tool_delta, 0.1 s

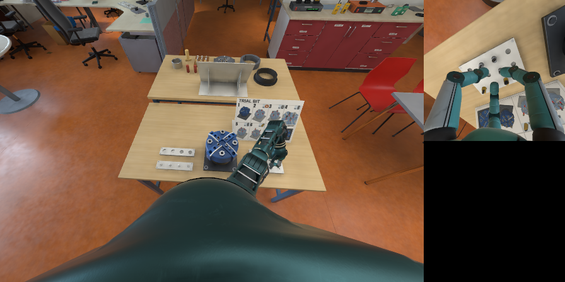R 329 750 334, 0 100 0, -48 0 88, 26, tips 0 -21 152, 19 11 152, -19 11 152. Camera 884, 0 85 53, 100 0 0

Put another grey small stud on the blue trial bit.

R500500523500500500501t500500500i500500500m500500500
